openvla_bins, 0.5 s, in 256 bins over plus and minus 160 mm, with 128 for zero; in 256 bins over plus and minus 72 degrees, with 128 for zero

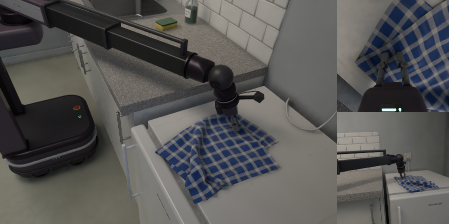R 223 43 869, 37 73 57, -14 65 -75, 19. Camera 1473, 3 -75 -66

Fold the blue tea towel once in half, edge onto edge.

136 130 131 129 125 131 68
